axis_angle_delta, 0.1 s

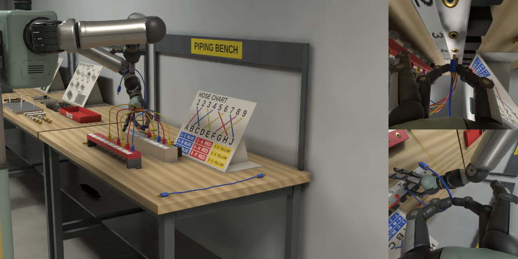R 554 146 372, 29 71 -64, 24 60 77, 0, tips 0 -11 129, 23 77 145, 0 5 131, -23 89 140. L 595 120 106, -9 -64 -76, 99 -13 -1, 6, tips 0 13 144, 23 -88 141, 0 -11 145, -23 -85 141. Base. Camera -489 -2064 608, 52 83 -21, 85 -53 0

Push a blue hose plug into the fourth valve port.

right position: 0.1 -0.1 -0.1; rotation: 0.31 0.95 -0.07 0.1; gripper: 0.0; thumb: 0.0 0.4 -0.2; index: 0.0 0.1 0.0; middle: 0.0 -0.7 -0.4; ring: 0.0 0.0 -0.1
left position: 0.1 -0.2 -0.1; rotation: -0.80 0.09 -0.60 0.2; gripper: 0.0; thumb: 0.0 -2.4 -1.4; index: 0.0 0.1 0.1; middle: 0.0 3.5 -2.3; ring: 0.0 0.4 0.2
base: 0.0 0.0 0.0
